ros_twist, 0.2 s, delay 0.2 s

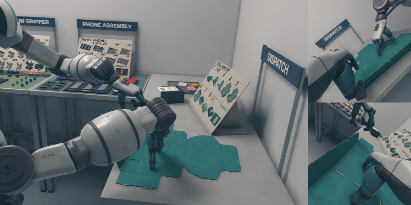R 742 -60 870, 0 -3 -100, 15 99 -3, 70, tips 23 1 154, 18 128 152, 9 54 86. L 656 181 947, 28 -2 -96, -91 33 -27, 26, tips 24 -26 133, 25 -90 135, 8 -54 93. Base. Camera 705 -994 1447, 2 93 -36, 100 -1 4

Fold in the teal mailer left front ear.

right_twist: {linear: {x: 0.000, y: 0.000, z: 0.000}, angular: {x: 0.00, y: 0.00, z: 0.00}}
right_gripper: {position: 0.055}
right_thumb: {thumb_x: -0.002, thumb_y: -0.005, thumb_z: 0.000}
right_index: {index_x: 0.000, index_y: 0.010, index_z: -0.002}
right_middle: {middle_x: 0.000, middle_y: 0.001, middle_z: 0.008}
left_twist: {linear: {x: 0.000, y: 0.000, z: 0.000}, angular: {x: -0.01, y: -0.02, z: -0.02}}
left_gripper: {position: 0.026}
left_thumb: {thumb_x: 0.000, thumb_y: 0.000, thumb_z: 0.000}
left_index: {index_x: 0.000, index_y: 0.000, index_z: 0.000}
left_middle: {middle_x: 0.000, middle_y: 0.000, middle_z: 0.000}
cmd_vel: {linear: {x: 0.000, y: 0.000}, angular: {z: 0.00}}
